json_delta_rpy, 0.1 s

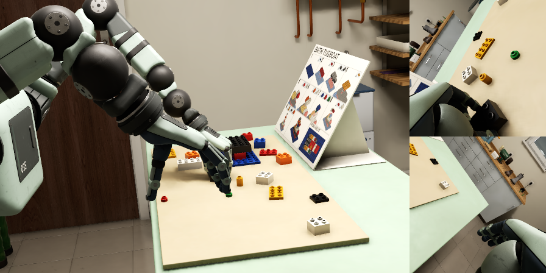R 464 -372 213, 0 0 -100, 98 21 0, 81, tips 13 -10 103, 18 89 104, 3 89 105, -11 90 102. L 522 207 28, 0 0 -100, -96 27 0, 16, tips 13 -19 104, 14 -57 105, 5 -37 58, -8 -34 52. Base. Camera 496 -1109 490, 0 96 -27, 100 -2 -8

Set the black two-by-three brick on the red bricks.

{"left": {"position": {"x": -0.1, "y": 0.3, "z": 16.2}, "grip": 0.01, "thumb": {"thumb_x": 1.1, "thumb_y": -0.5, "thumb_z": -0.1}}}
